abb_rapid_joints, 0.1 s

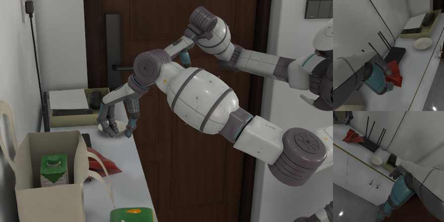R joints 115 62 -48 119 -108 98 -133, 683 -303 1111, 0 0 -100, 100 0 0, 119, tips 21 -14 152, 30 130 154, 6 130 155. L joints 125 31 -64 73 78 -79 8, 930 121 1097, -1 0 -100, -85 53 1, 25, tips 21 -36 153, 30 -81 155, 6 -82 155. Torso joints 311. Camera 1044 1404 1679, -18 -91 -37, -98 19 1
T_ROB_R: MoveAbsJ [114.5,62.2,-47.8,118.6,-108.4,98.3,-132.8], vmax, fine, tool0;
T_ROB_R: g_MoveTo 119.0;
T_ROB_R: Set_thumb [21.3,-13.5,151.9];
T_ROB_R: Set_index [30.0,129.5,153.6];
T_ROB_R: Set_middle [5.7,130.2,154.5];
T_ROB_L: MoveAbsJ [125.0,31.4,-63.6,73.5,77.6,-79.3,7.7], vmax, fine, tool0;
T_ROB_L: g_MoveTo 25.0;
T_ROB_L: Set_thumb [21.3,-35.9,152.7];
T_ROB_L: Set_index [30.0,-80.9,154.6];
T_ROB_L: Set_middle [6.0,-81.8,154.6];
Set_torso [310.9];

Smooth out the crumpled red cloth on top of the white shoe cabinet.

T_ROB_R: MoveAbsJ [114.5,62.3,-47.7,118.6,-108.4,98.2,-132.8], vmax, fine, tool0;
T_ROB_L: MoveAbsJ [124.8,27.3,-63.5,67.3,77.9,-77.8,1.8], vmax, fine, tool0;
T_ROB_L: g_MoveTo 29.1;
T_ROB_L: Set_thumb [21.0,-33.0,153.4];
T_ROB_L: Set_index [30.1,-83.0,155.1];
T_ROB_L: Set_middle [6.0,-82.8,155.1];
